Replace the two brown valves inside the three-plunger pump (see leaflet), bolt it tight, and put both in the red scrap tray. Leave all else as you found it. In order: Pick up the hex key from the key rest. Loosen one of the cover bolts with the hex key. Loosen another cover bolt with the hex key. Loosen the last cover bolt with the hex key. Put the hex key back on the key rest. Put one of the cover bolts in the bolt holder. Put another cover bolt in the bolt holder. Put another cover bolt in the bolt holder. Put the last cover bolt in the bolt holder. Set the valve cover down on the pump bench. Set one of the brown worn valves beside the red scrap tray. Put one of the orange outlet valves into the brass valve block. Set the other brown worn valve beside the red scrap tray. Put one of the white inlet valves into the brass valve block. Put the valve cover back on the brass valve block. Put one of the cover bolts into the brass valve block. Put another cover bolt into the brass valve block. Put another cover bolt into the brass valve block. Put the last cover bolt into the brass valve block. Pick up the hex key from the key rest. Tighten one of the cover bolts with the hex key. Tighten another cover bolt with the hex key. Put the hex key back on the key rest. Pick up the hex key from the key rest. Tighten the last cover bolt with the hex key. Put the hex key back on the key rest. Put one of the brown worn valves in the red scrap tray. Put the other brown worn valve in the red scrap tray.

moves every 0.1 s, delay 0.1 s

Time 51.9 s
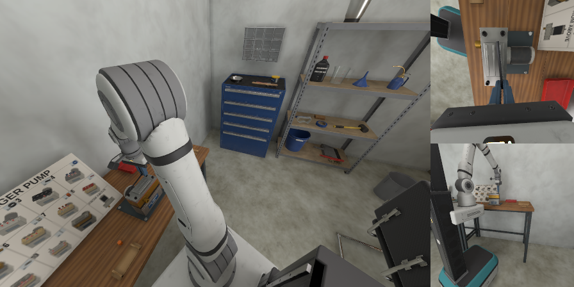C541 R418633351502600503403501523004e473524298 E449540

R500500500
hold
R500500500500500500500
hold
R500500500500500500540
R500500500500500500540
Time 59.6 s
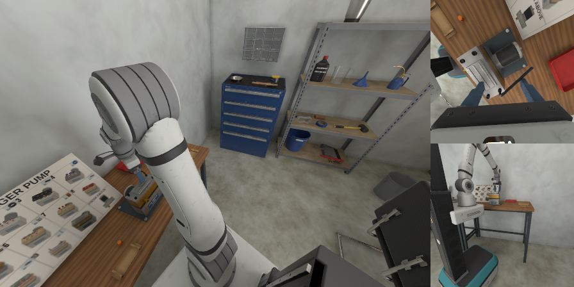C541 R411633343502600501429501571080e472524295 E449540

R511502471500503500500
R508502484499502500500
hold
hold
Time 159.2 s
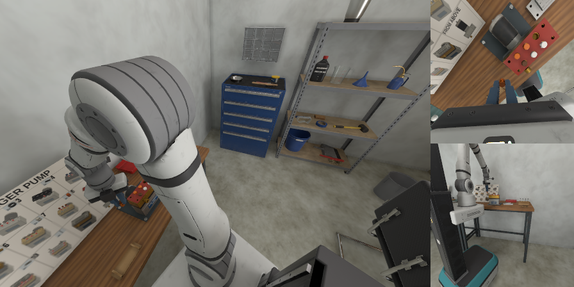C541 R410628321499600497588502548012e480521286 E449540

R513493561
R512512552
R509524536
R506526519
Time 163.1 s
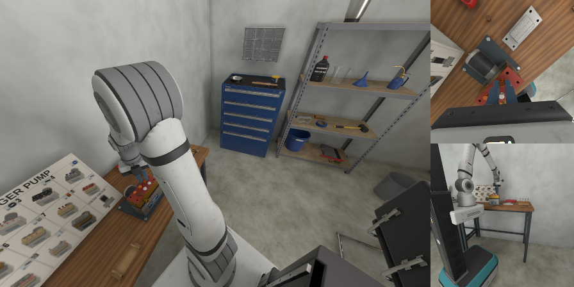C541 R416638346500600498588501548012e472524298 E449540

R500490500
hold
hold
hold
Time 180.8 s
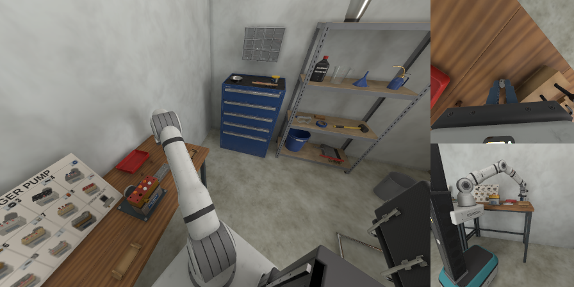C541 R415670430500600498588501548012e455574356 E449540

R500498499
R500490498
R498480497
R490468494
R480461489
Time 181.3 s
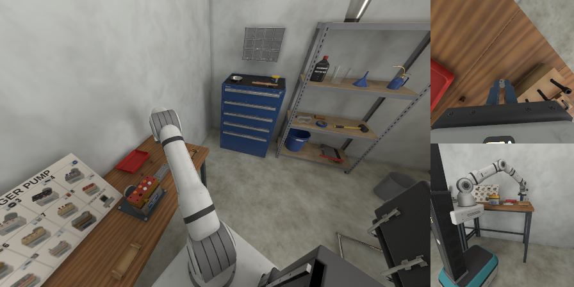C541 R413661429499600498588501548012e455570354 E449540

R473457477
R472458464
R477459453
R483461446
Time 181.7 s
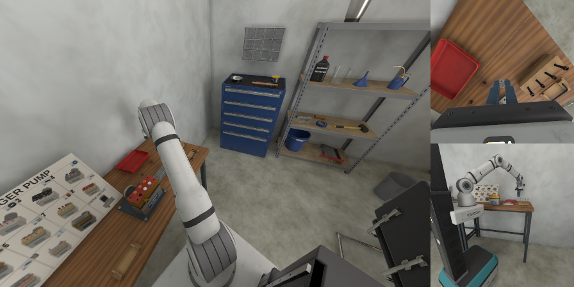C541 R403646416500600498588501548012e452558343 E449540

R490467441
R496474438
R503480435
R509483433
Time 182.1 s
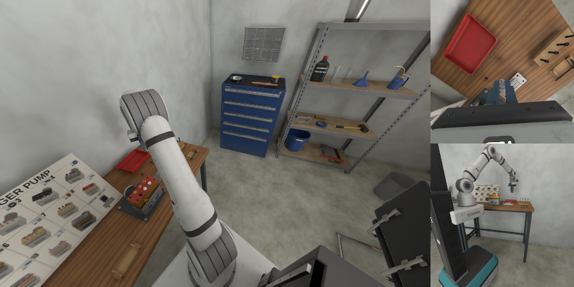C541 R401635392500600498588501548012e456542326 E449540

R514485431
R517488430
R519490430
R519492430
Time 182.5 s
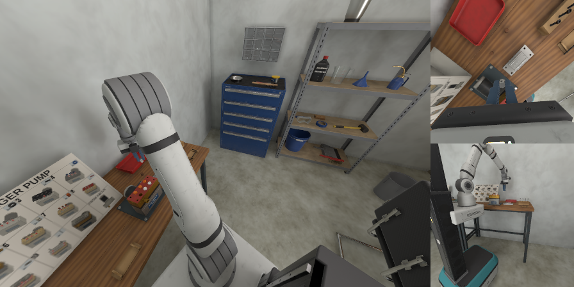C541 R407630364499600499588501548012e466529307 E449540

R518495432
R516498435
R516502441
R516506448
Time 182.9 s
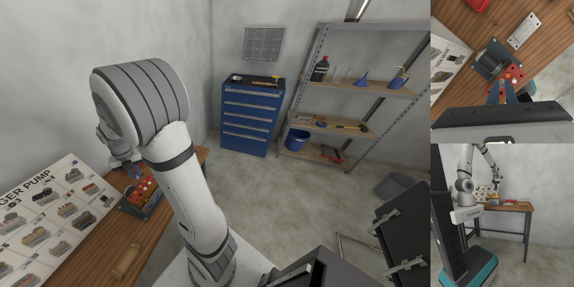C541 R414629338500600499588501548012e477522291 E449540

R511512466
R505515483
R501512496
hold
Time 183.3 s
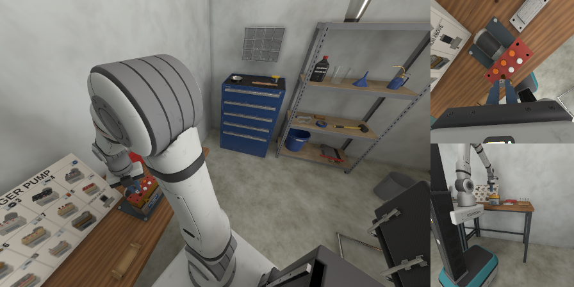C541 R417634329500600498588501548012e480521288 E449540

hold
hold
hold
R500504501
R501508501
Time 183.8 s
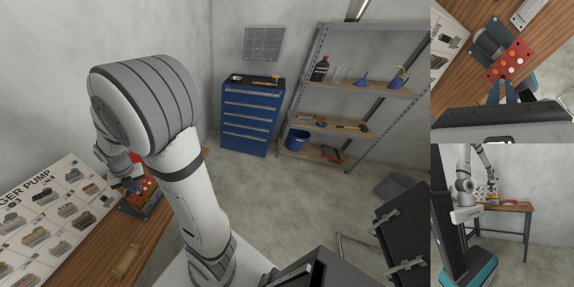C541 R417634329500600498588501548012e479521288 E449540

R501509502
R501507501
R501505501
R500504500
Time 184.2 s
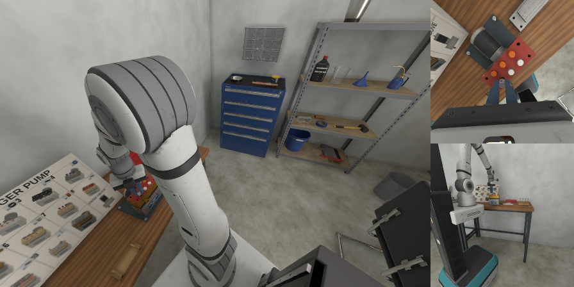C541 R417637330500600498588501548012e477522289 E449540

R500504500
R500504499
R500502500
hold
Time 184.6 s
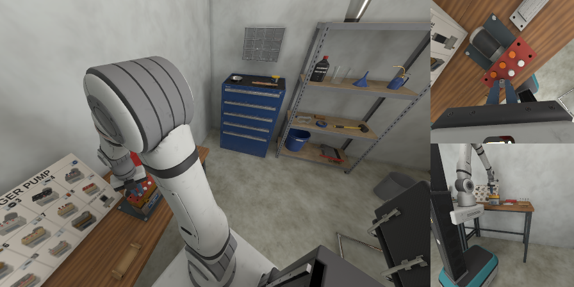C541 R417639330500600498588501548012e477522290 E449540

hold
R500503500
R500504500
R500505500
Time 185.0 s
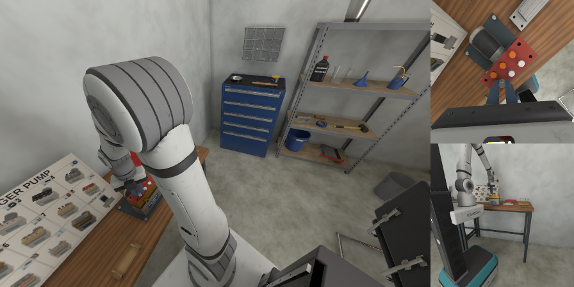C541 R417640330500600498588501548012e476522290 E449540

R500504500
R500503500
R500502500
hold
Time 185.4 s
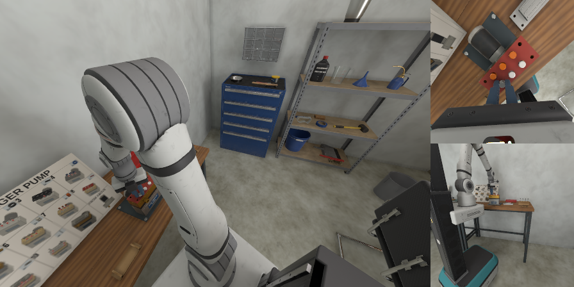C541 R417641330500600498588501548012e475522291 E449540

hold
R500500500
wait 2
R500500500500500500514
R500500500500500500509
hold
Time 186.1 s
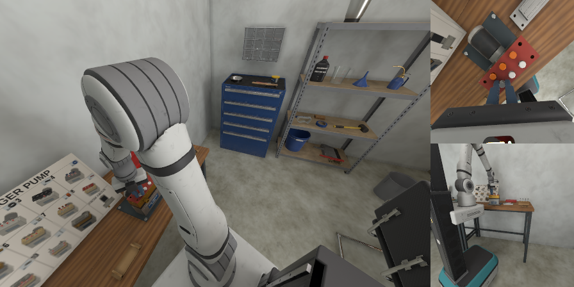C541 R417641330500600498588501548019e475522291 E449540

hold
hold
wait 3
R500489501500500500540
R501479505500502500540
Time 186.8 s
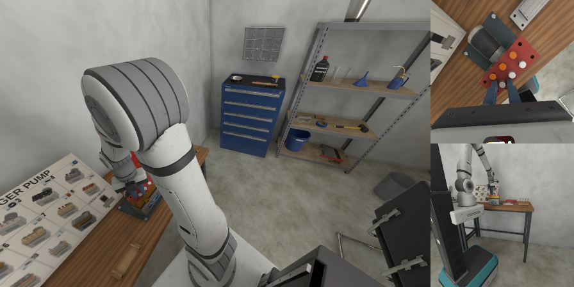C541 R417640330500600498588501548021e476522291 E449540

R501474520500509500540
R501478537500516500540
R500487552500522500533
R501498558500525500500
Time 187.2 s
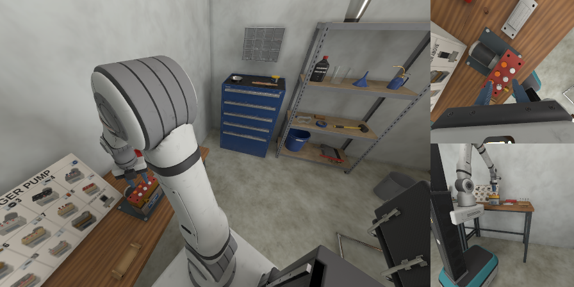C541 R417632343499600498595502531052e477522293 E449540

R501510559500527500500
R501520557500526499500
R501529556500525499500
R502536554501523500500
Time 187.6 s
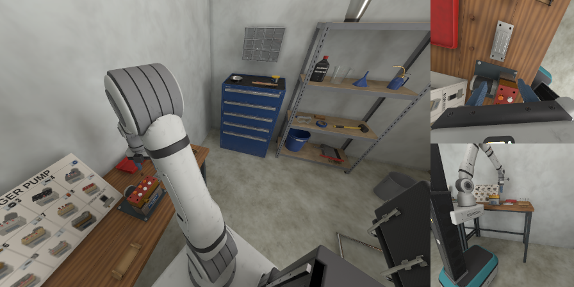C541 R418638366499600497600501495067e469528309 E449540

R503543549501521500500
R503547540501517500500
R501547527501512500500
R500543516501508500500
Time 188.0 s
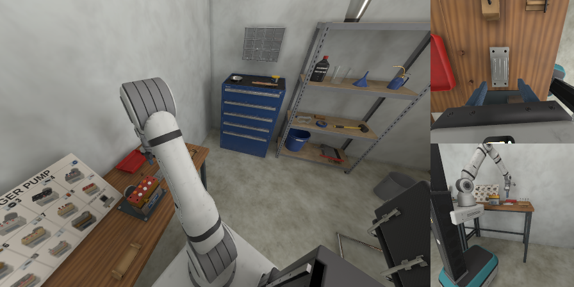C541 R419656383498600498596501471067e461539325 E449540

R499533506
R500524501
R500512499
hold
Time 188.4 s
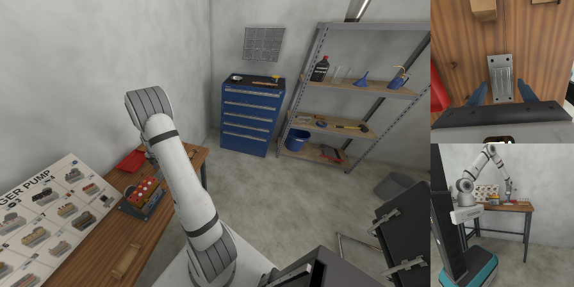C541 R419666384498600498595501468067e458544330 E449540

hold
hold
R500508499
R500515498500501500500
R500516498
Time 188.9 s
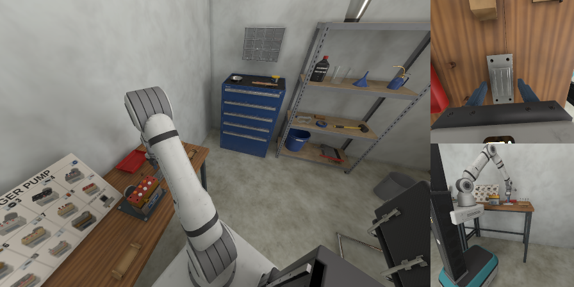C541 R419668384498600499595501468067e457545332 E449540

R500511500
R500507500
R500505501
R499502500
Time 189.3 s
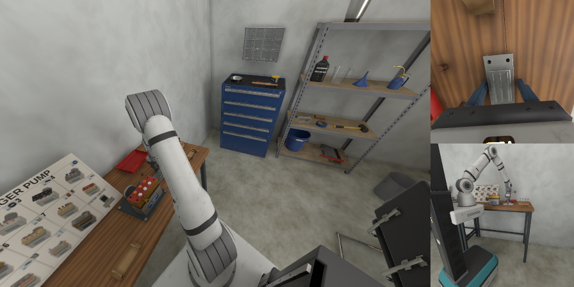C541 R419673384498600499594501467067e456547333 E449540

hold
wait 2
R501500500500500500460
R501500500500500500460
R500500500500500500460
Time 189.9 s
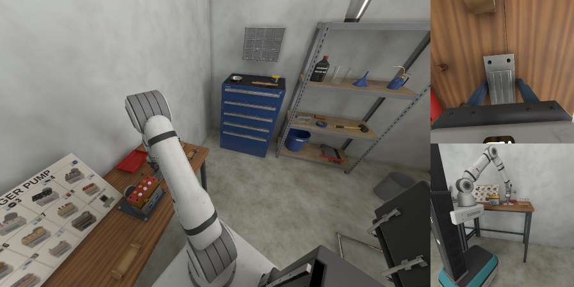C541 R419673384498600499594501467064e456547333 E449540

R500500500500500500460
R500500500500500500460
R500500500500500500490
R500495500500500500490
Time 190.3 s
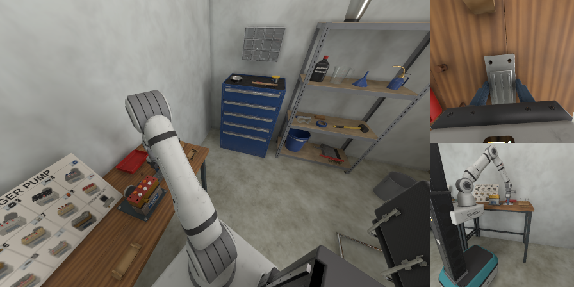C541 R419673384498600499594501467056e455547333 E449540

R500487499500500500490
R497474499
R492462499
R485451495
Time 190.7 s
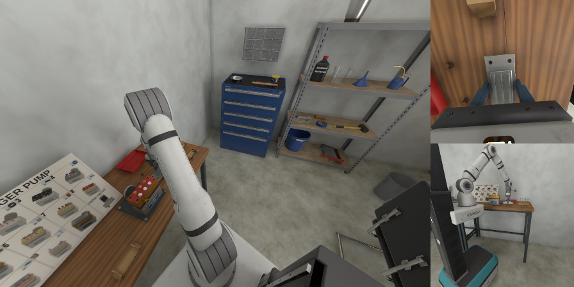C541 R417664384498600499594501467056e458543329 E449540

R477445488
R475443476
R480447462
R491455450
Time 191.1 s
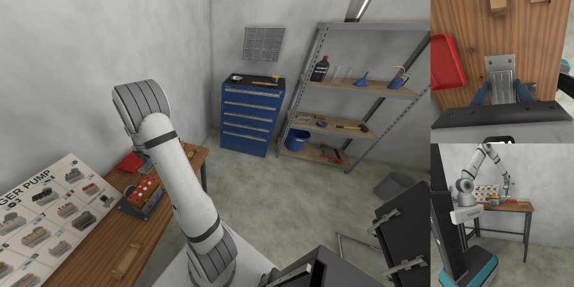C541 R409643375498600499594501467056e461534316 E449540

R502464441
R510475438
R517485438
R520496446
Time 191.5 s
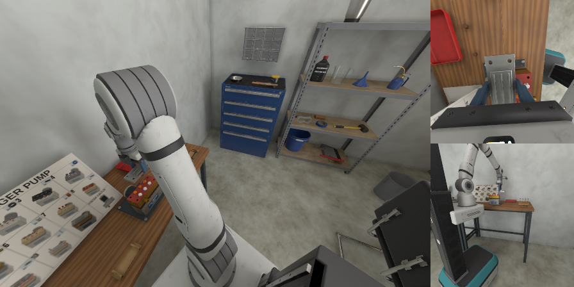C541 R411632351498600499594502467056e471525299 E449540

R519506458
R513513473
R506516487
R502512497
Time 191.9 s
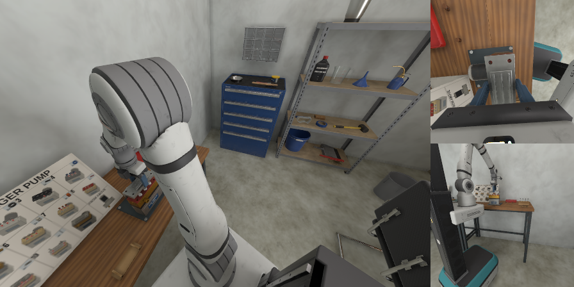C541 R417636339498600499594501467056e475523293 E449540

hold
R500500500
hold
hold
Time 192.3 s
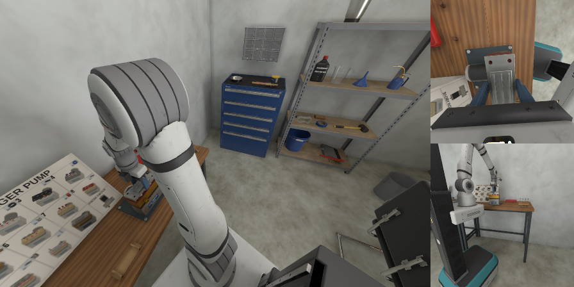C541 R417637339498600499594501467056e475523293 E449540

R500501500
R501503501
R501504501
R501503501
R501503500
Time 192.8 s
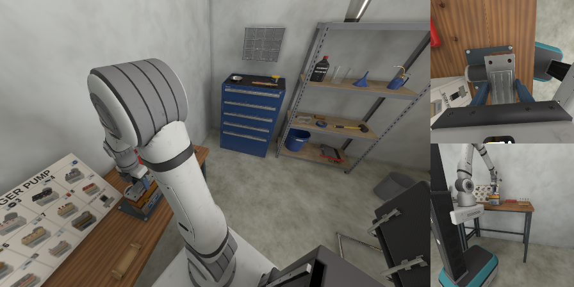C541 R417639339498600499594501467056e474523294 E449540

R500503500
R500502500
hold
hold
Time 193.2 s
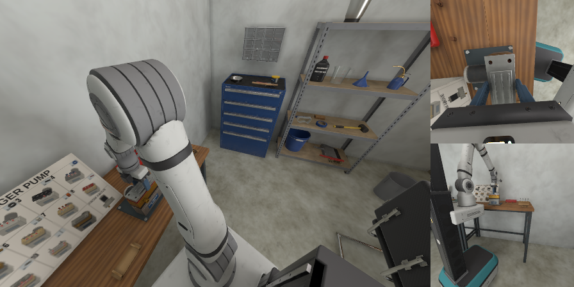C541 R417640339498600499594501467056e473523295 E449540

hold
R500500500
R500502500
R500502499
R500502499
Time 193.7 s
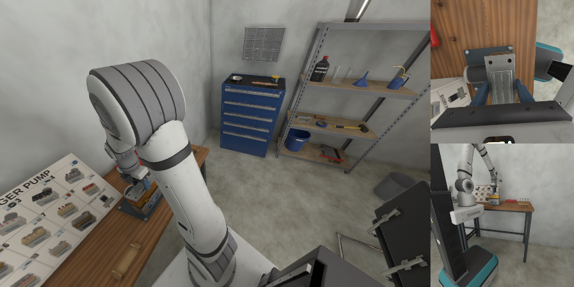C541 R417641339498600499594501467056e473524295 E449540

hold
R500500500
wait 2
R500501500500499500520
hold
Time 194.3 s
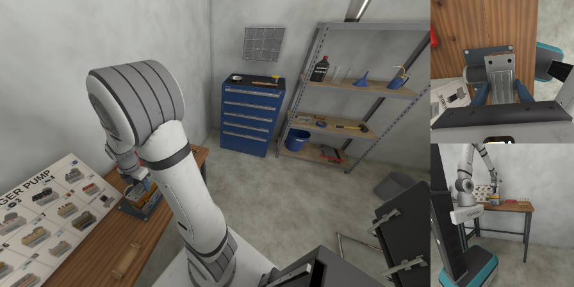C541 R417641339498600499594501467056e473524295 E449540

hold
hold
hold
hold
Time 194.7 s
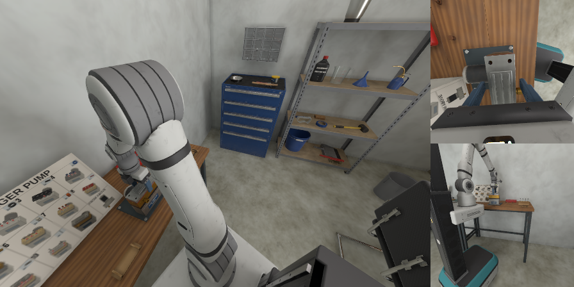C541 R417641339498600499595501468076e472524295 E449540

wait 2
R499489501500500500460
R499478503500500500460
R501470511500500500460
R503471522500499500460
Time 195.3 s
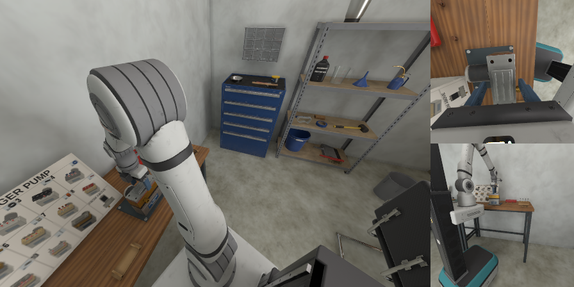C541 R417636340498600499595501468061e476523293 E449540

R505479541500497500465
R505488557500496500500
R506497566500496500500
R506502568500496500500
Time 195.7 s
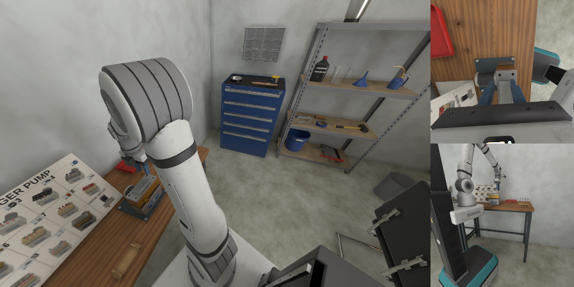C541 R418628358498600498596501471025e474525301 E449540

R509505568500496500500
R511507569501496500500
R511510568501496500500
R510512566501495500500
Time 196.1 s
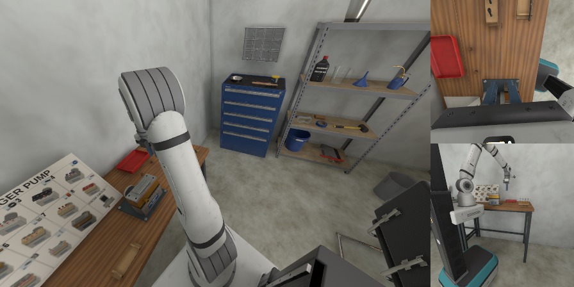C541 R422630385498600498597501477022e469532318 E449540

R509517565501495500500
R508522565501496500500
R507528558501497500500
R506531548501497500500
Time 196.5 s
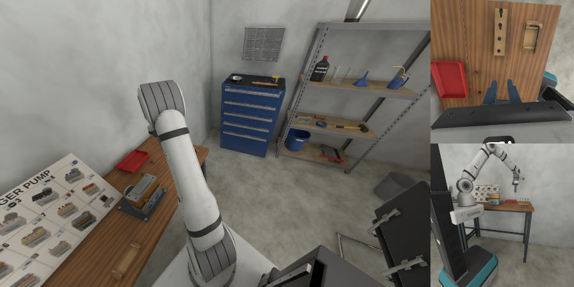C541 R425637411498600498598502483022e465545337 E449540

R504529530
R501524514
R499514503
hold
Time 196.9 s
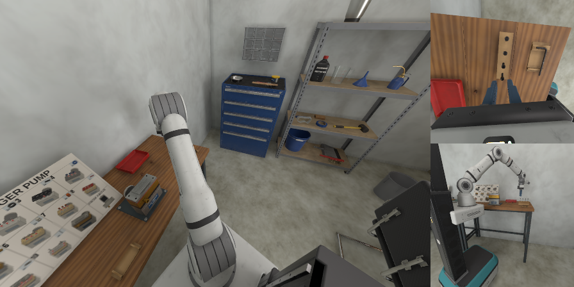C541 R427648421498600498599502485022e464553345 E449540

R500500500
hold
hold
R500506499
R500511498
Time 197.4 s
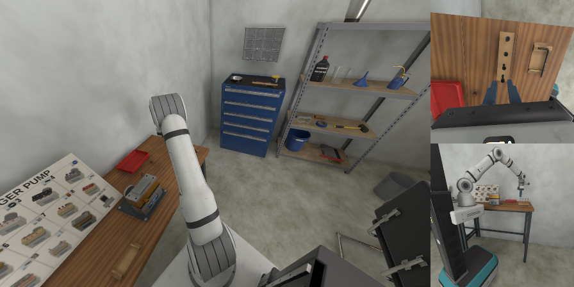C541 R427650421498600498599502485022e464553345 E449540

R501513498
R501510499
R502508500
R501506500
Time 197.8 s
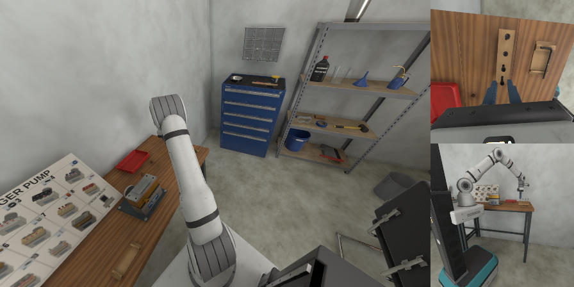C541 R427654421498600498599502485022e463554346 E449540

hold
hold
hold
R500500500500500500478
hold
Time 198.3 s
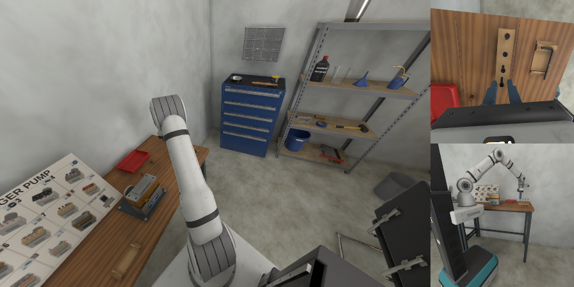C541 R427655421498600498599502485022e463555346 E449540

hold
hold
hold
hold
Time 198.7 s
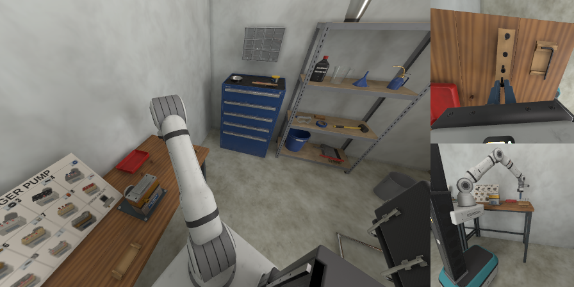C541 R427655421498600498599502485008e463555346 E449540

R500494500
R500484501
R500476500
R500474499
R499474497
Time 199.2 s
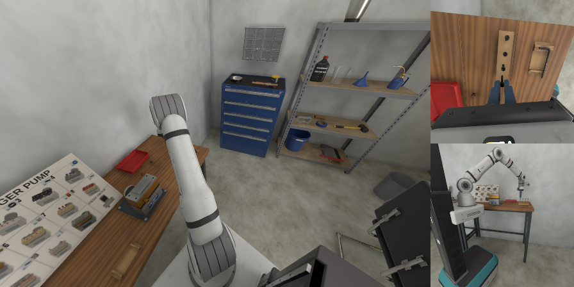C541 R427648421498600499599502485008e464552344 E449540

R499472494
R498469482500498499500
R496466466500497500500
R492465452500496500500
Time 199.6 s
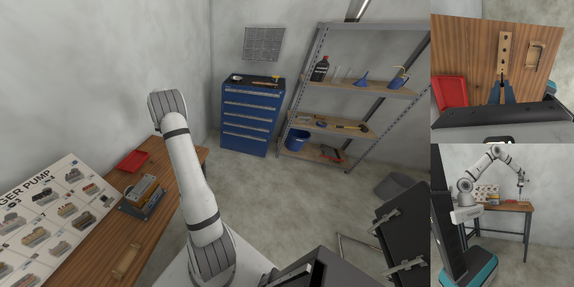C541 R427637416499600499599501486008e466544336 E449540

R489467446499495500500
R487472443499495500500
R486477442499495500500
R486479442499495500500
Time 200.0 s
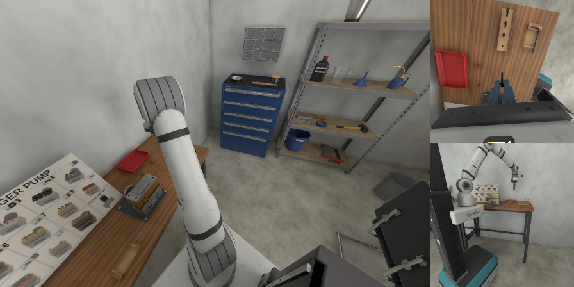C541 R422625395498600499600502493008e469532318 E449540

R485480443499494500500
R485481442499494500500
R487482440500495500500
R488482438500495500500
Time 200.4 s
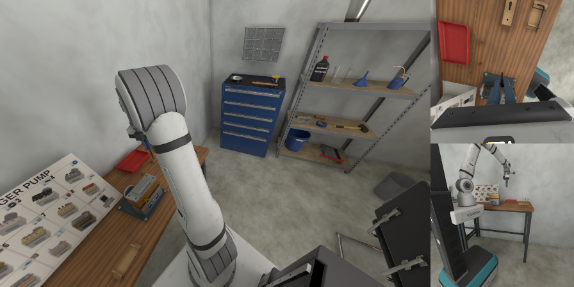C541 R416617371499600498600501501008e474525303 E449540

R488482437499495500500
R487484437499494500500
R486489438499494500500
R487496442499495500500
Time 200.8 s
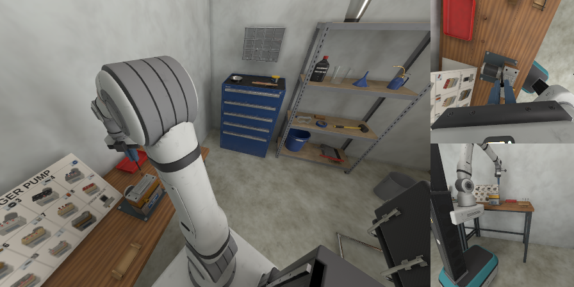C541 R411610346499600499600501508008e480521289 E449540

R489505448499496500500
R492512462499497500500
R496516480499498500500
R499514494
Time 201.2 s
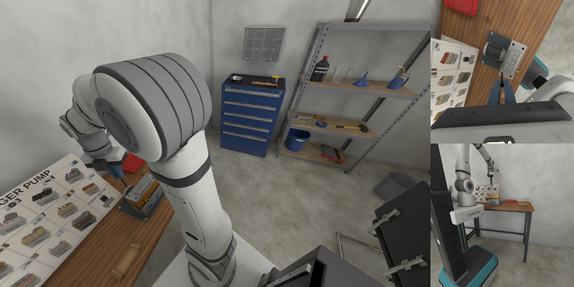C541 R408612328499600498599501513008e482520285 E449540

hold
R500502500
hold
hold
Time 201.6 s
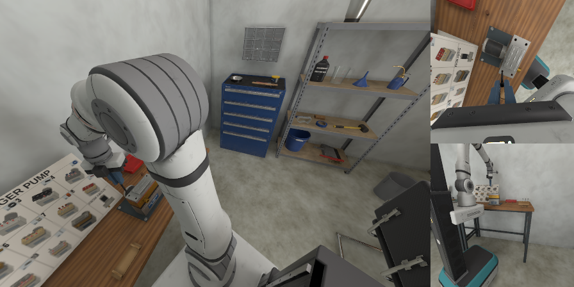C541 R408615327499600498599501514008e482520285 E449540

R500504500
R501508499499500500500
R501510499
R501508499
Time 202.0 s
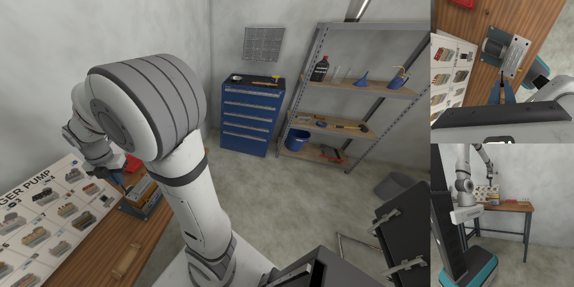C541 R408618327499600497599501514008e481521286 E449540

R501506499
R501505499
R500504500
R500504500
